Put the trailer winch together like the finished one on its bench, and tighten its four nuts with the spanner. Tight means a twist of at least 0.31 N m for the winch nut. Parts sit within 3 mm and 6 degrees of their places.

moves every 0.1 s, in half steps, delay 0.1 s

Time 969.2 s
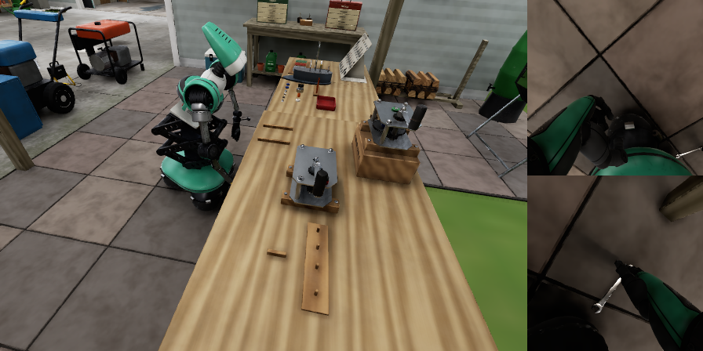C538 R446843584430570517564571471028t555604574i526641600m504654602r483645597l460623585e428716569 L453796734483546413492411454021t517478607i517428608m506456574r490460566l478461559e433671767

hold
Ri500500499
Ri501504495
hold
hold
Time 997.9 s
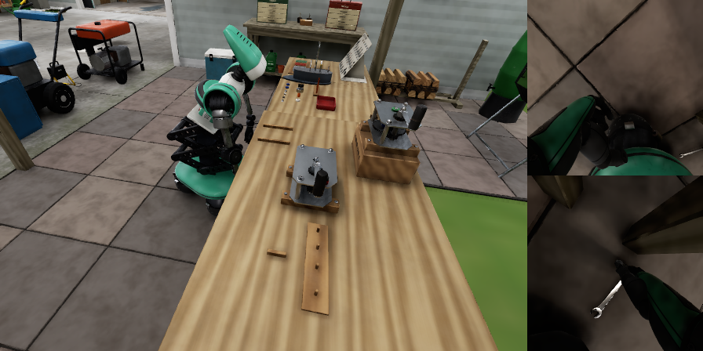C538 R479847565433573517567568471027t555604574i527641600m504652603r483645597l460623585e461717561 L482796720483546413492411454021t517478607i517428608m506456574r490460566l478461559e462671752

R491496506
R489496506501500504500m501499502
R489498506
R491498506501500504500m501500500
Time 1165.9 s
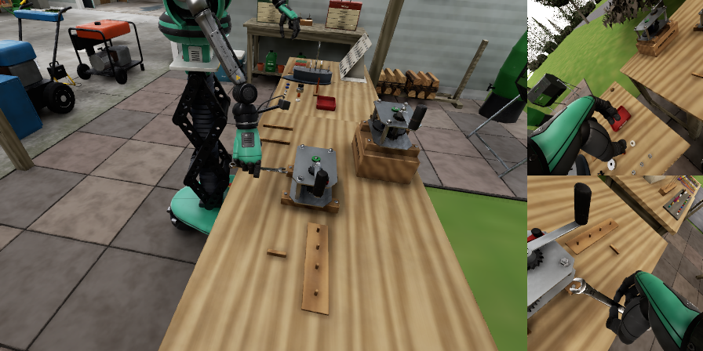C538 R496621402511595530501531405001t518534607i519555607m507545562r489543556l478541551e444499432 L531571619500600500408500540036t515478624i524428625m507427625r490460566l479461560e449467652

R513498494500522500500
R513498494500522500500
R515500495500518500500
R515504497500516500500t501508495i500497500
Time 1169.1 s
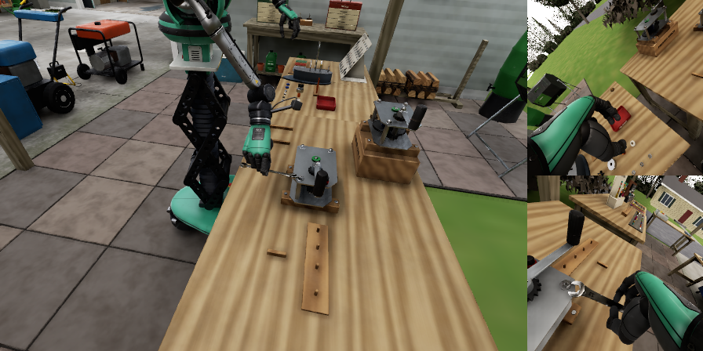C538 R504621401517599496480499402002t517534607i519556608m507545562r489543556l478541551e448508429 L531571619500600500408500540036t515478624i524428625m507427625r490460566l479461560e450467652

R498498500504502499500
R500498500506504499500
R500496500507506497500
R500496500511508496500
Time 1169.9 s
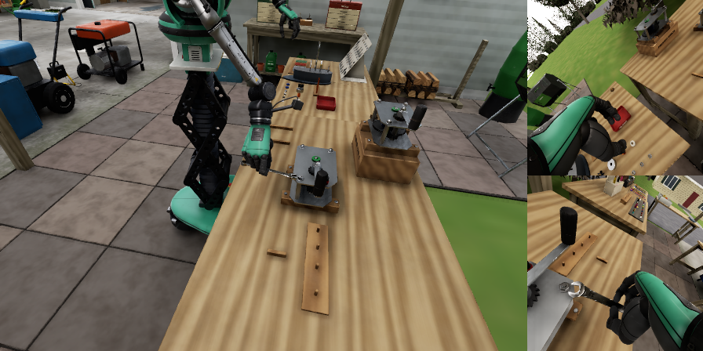C538 R504621401520598506473512404002t517534607i519556608m507545562r489543556l478541551e447506430 L531571619500600500408500540036t515478624i524428625m507427625r490460566l479461560e450467652

R506500501508502499500
R506500501506502501500
R504500501504500501500
hold
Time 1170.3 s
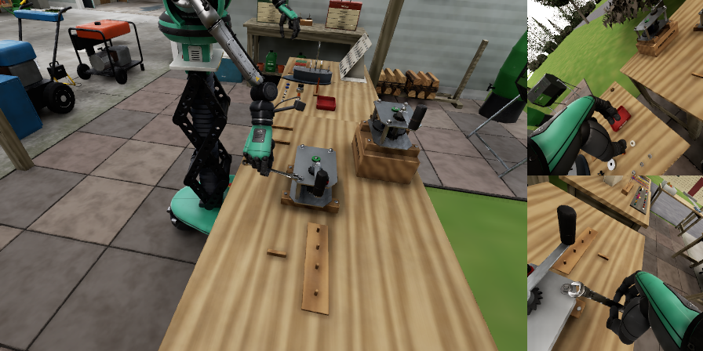C538 R505621401520597511471516406002t517534607i519556608m507545562r489543556l478541551e447506429 L531571619500600500408500540036t515478624i524428625m507427625r490460566l479461560e450467652

hold
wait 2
R502500498
R504500499500498500500
R506500499
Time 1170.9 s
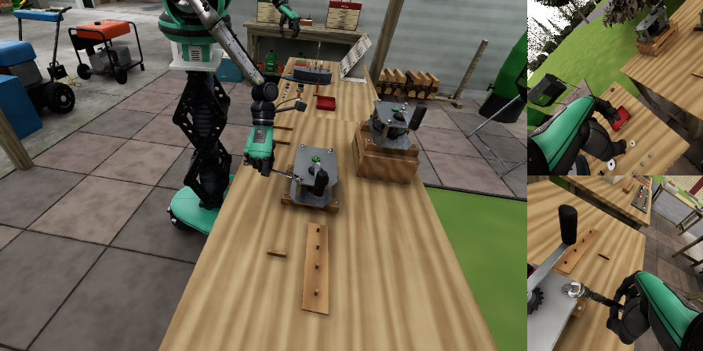C538 R506621401520597512472517406002t517534607i519556608m507545562r489543556l478541551e447507429 L531571619500600500408500540036t515478624i524428625m507427625r490460566l479461560e450467652

R506498499
R508498499
R500498500
R498500502
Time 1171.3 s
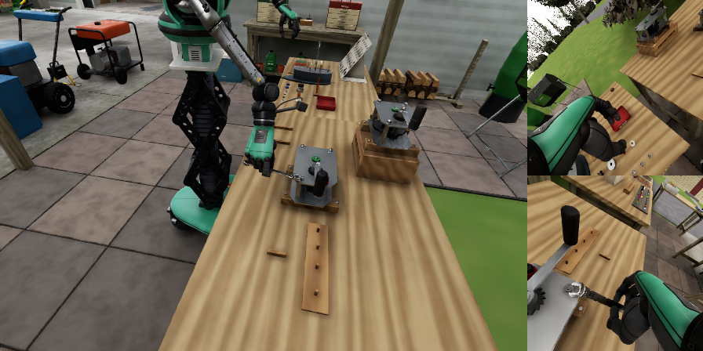C538 R506621401520597512472517405002t517534607i519556608m507545562r489543556l478541551e447507429 L530571619500600500408500540036t515478624i524428625m507427625r490460566l479461560e450467652

hold
R500500500
hold
hold
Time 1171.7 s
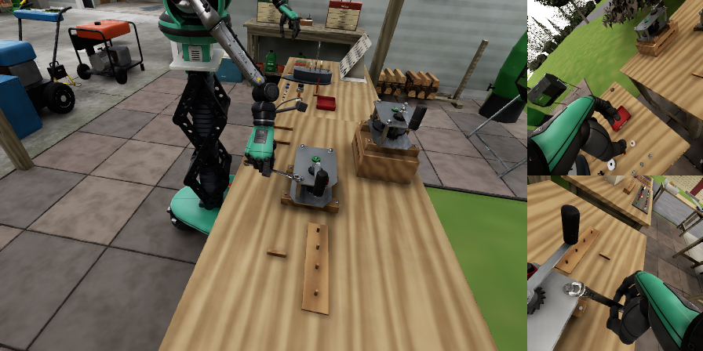C538 R506621401520597512472517405002t517534607i519556608m507545562r489543556l478541551e447507429 L531571619500600500408500540036t515478624i524428625m507427625r490460566l479461560e450467652

R502498500
R504498501
R506500501t502507497
R508500499
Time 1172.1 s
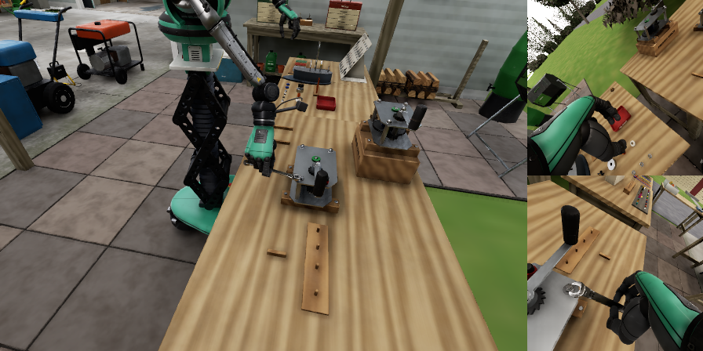C538 R506621401520597512472517405002t517534607i519556608m507545562r489543556l478541551e447507429 L531571619500600500408500540036t515478624i524428625m507427625r490460566l479461560e450467652

R508500499
R500498500
hold
hold
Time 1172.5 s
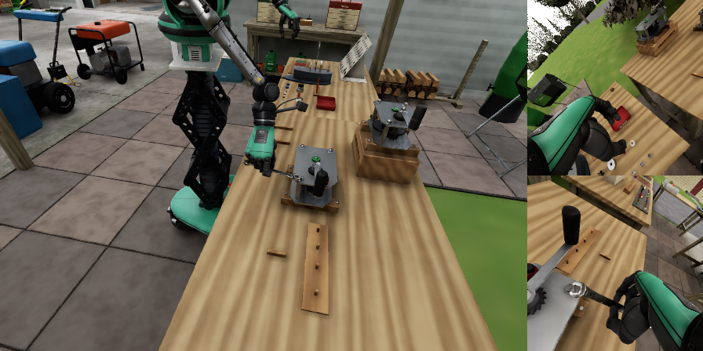C538 R506621401520597512472517405002t518534607i519556608m507545562r489543556l478541551e447507429 L531571619500600500408500540036t515478624i524428625m507427625r490460566l479461560e450467652

hold
hold
hold
hold
R500500500
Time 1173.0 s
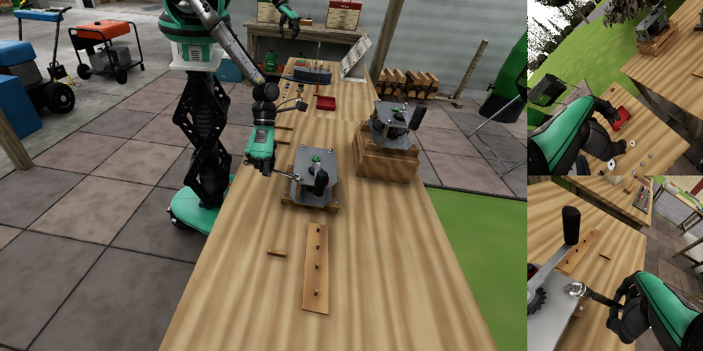C538 R506621401520597512472517405002t518534607i519556608m507545562r489543556l478541551e447507429 L531571619500600500408500540036t515478624i524428625m507427625r490460566l479461560e450467652

R498500498506498499500
R499500496511496496500
R497500493513494496500
R499500494511496496500
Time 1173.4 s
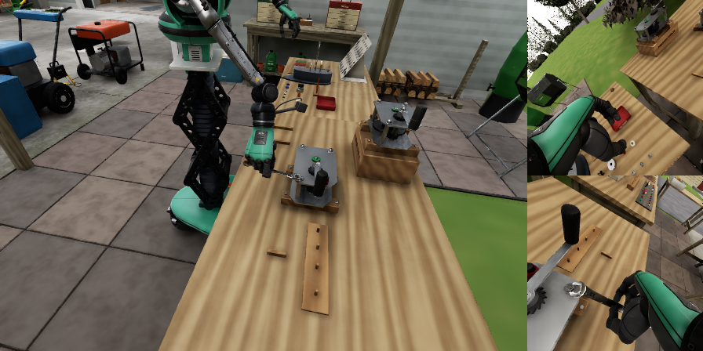C538 R506621401522596517475522406002t518534607i519556608m507545562r489543556l478541551e446507429 L531571619500600500408500540036t515478624i524428625m507427625r490460566l479461560e450467652

R501498496
R502498500
hold
R504500503
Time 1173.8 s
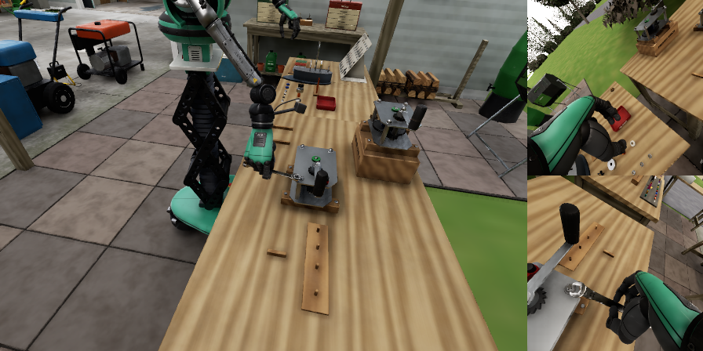C538 R506621400522595521476526406002t518534607i519556608m507545562r489543556l478541551e446506429 L531571619500600500408500540036t515478624i524428625m507427625r490460566l479461560e450467652

R502500500
R502500498
R503498496
hold
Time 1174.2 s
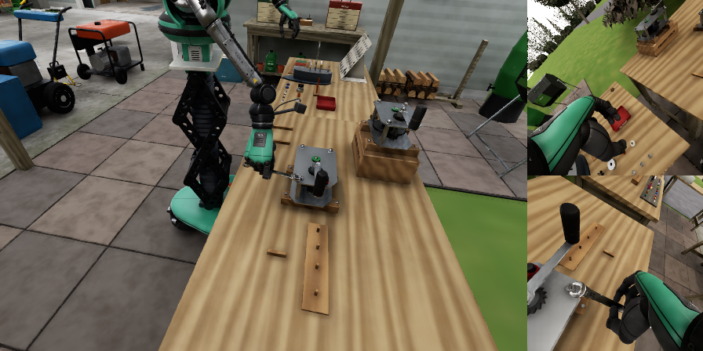C538 R506621400522595521476526407001t518534607i519556608m507545562r489543556l478541551e446506429 L531571619500600500408500540036t515478624i524428625m507427625r490460566l479461560e450467652

hold
R504500501
R506500501
R508500501
hold
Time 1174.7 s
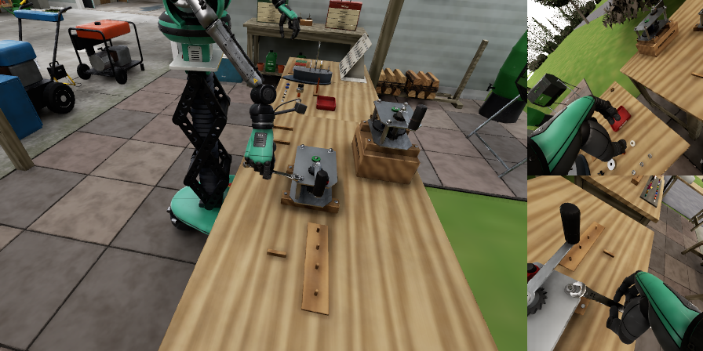C538 R506621400522595521476526407001t517534607i519556608m507545562r489543556l478541551e446507429 L531571619500600500408500540036t515478624i524428625m507427625r490460566l479461560e450467652

R508500499
R510500500
hold
R510498500
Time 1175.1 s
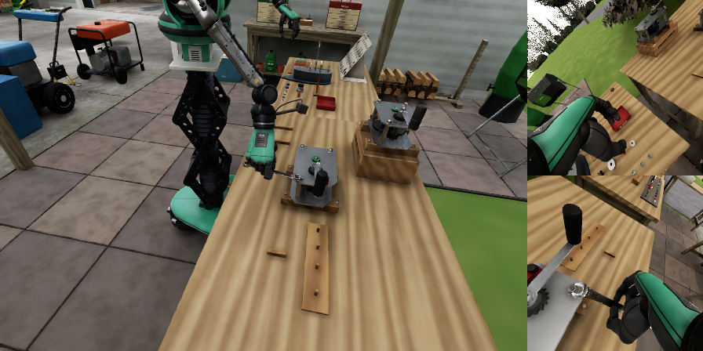C538 R507621400522595521476526407001t517534607i519556608m507545562r489543556l478541551e446507429 L531571619500600500408500540036t515478624i524428625m507427625r490460566l479461560e450467652

hold
R510500500
hold
R508500501
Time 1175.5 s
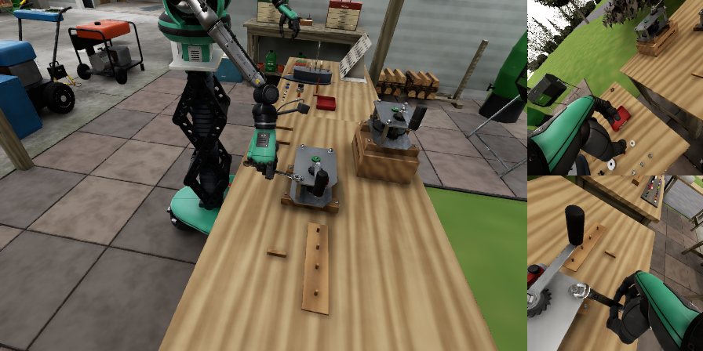C538 R508621400522595521476526407001t517534607i519556608m507545562r489543556l478541551e446508429 L531571619500600500408500540036t515478624i524428625m507427625r490460566l479461560e450467652

hold
hold
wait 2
R502498500t502507495i500496498
hold
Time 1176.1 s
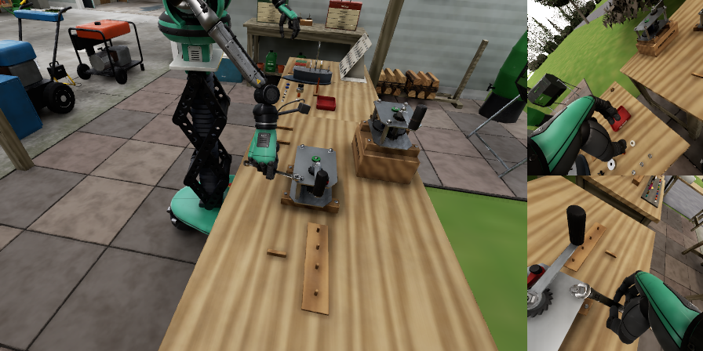C538 R509621400522595521476526407001t518534607i519556608m507545562r489543556l478541551e446508429 L531571619500600500408500540036t515478624i524428625m507427625r490460566l479461560e450467652

R500498500498498498500
R500498500497500495500
R498498500495500495500
R498498502493500495500
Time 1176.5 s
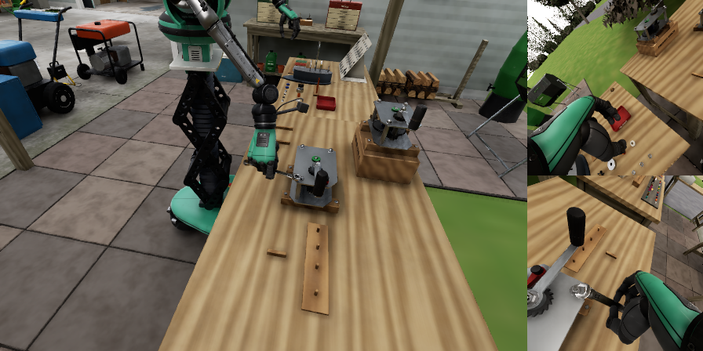C538 R509621400525595520477525406001t518534607i519556608m507545562r489543556l478541551e446507429 L531571619500600500408500540036t515478624i524428625m507427625r490460566l479461560e450467652

R500498502491500492500
R502498502491502492500
R504500503493500495500
R506500501492500497500
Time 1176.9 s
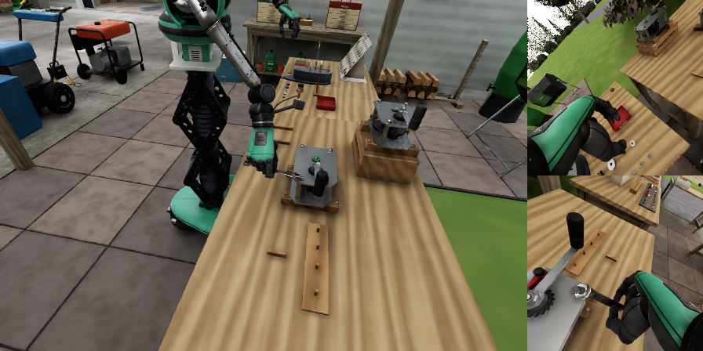C538 R509621401529595514477521405001t518534607i519556608m507545562r489543556l478541551e446506429 L531571619500600500408500540036t515478624i524428625m507427625r490460566l479461560e450467652

R508502501492500497500
R510500502492500499500
R510500502494500499500
R510500502496500499500
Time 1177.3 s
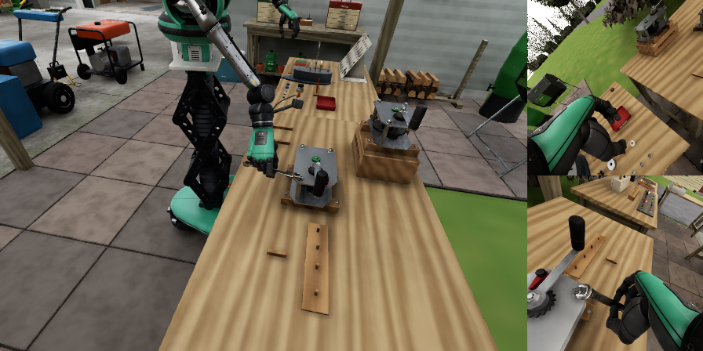C538 R510621401531595509478516404002t518534606i518557608m507545562r489543556l478541551e446508429 L530571619500600500408500540036t515478624i524428625m507427625r490460566l479461560e450467652

R508500501496500499500
hold
hold
hold
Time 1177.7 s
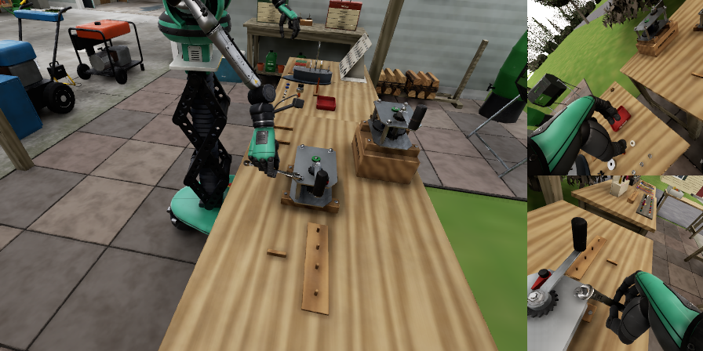C538 R510621401531595507478514404002t518534606i518557608m507545562r489543556l478541551e446509429 L531571619500600500408500540036t515478624i524428625m507427625r490460566l479461560e450467652

hold
hold
hold
hold
Rt501506497i501494498
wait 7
R504500503500504500500
R503500505500506500500
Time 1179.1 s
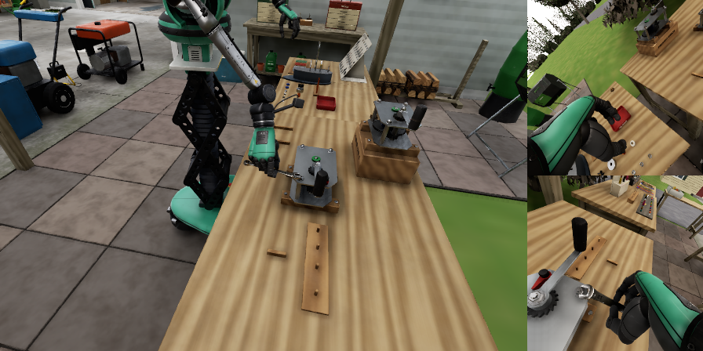C538 R510621401531595507477514404002t518534606i518557608m507545562r489543556l478541551e446509429 L531571619500600500408500540036t515478624i524428625m507427625r490460566l479461560e450467652

R503500507500508500500
R505500507500508500500
R505500507500510500500
R505500507502510500500
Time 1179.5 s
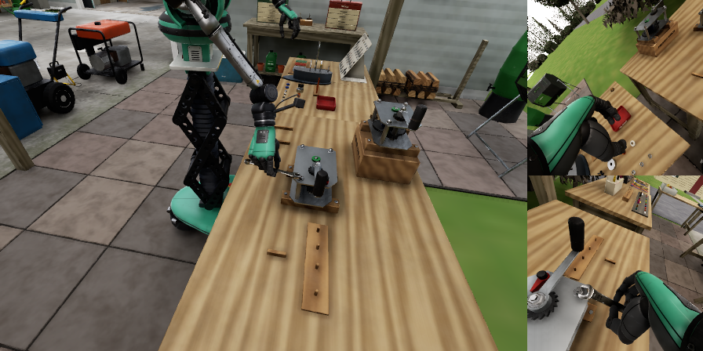C538 R510621402532595505472514405002t518534606i518556608m507545562r489543556l478541551e446509429 L531571619500600500408500540036t515478624i524428625m507427625r490460566l479461560e450467652

R505500507502510500500
R505500507500508500500
R505498507500508500500
R505498507500508500500
